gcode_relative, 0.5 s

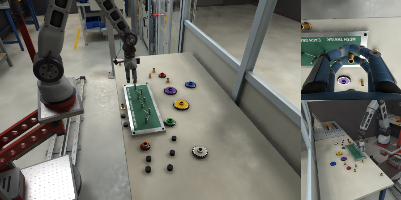R 669 -6 934, 0 1 -100, 22 98 0, 0, tips 18 -8 144, 18 4 142, -18 13 146, -18 -13 146. Base. Camera 358 -970 1548, 33 73 -60, 91 -41 0

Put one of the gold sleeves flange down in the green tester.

G91 G1 X0.1 Y-3.8 Z-0.8
M100 (thumb) 0.0 -1.2 0.5
M100 (index) 0.0 3.1 1.7
M100 (middle) 0.0 3.2 2.1
M100 (ring) 0.0 -2.2 1.0
